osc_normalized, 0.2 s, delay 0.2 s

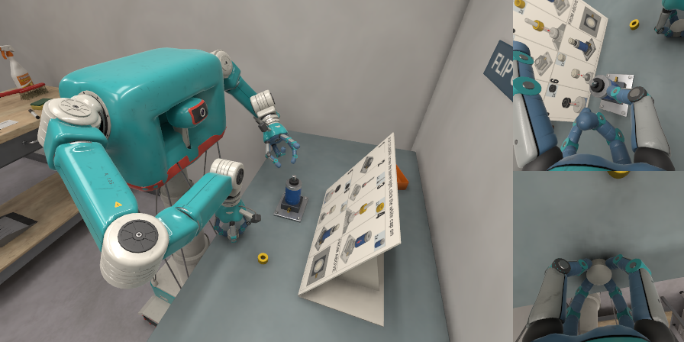R 310 -112 875, 1 0 -100, -81 -59 0, 27, tips 0 -21 123, 23 0 122, 0 19 122, -18 0 122. L 382 110 1012, 60 -48 -64, -61 -79 2, 36, tips 0 25 124, 98 0 106, 0 -25 123, 17 0 79. Base. Camera 611 -556 1481, -36 73 -58, 90 44 0

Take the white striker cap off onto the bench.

[0.000, 0.000, 0.000, 0.000, 0.000, 0.000, 0.45, 0.000, -0.022, 0.002, 0.021, 0.000, 0.002, 0.000, 0.021, 0.003, -0.021, 0.000, 0.003, 0.000, 0.000, 0.000, 0.000, 0.000, 0.000, 0.42, 0.000, 0.000, 0.000, 0.000, 0.000, 0.000, 0.000, 0.000, 0.000, 0.000, 0.000, 0.000, 0.000, 0.000, 0.000]
